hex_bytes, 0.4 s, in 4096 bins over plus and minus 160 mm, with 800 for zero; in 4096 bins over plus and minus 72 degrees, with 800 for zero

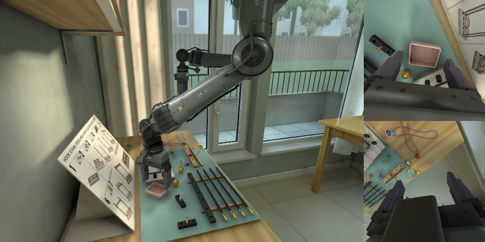R 5 166 1078, 0 100 0, 24 0 97, 94. L -102 408 578, 0 100 0, -87 0 49, 88. Base. Camera 472, -1 30 96, 100 2 0

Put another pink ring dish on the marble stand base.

8008008008008008000007ED8059648008008000FE800800800
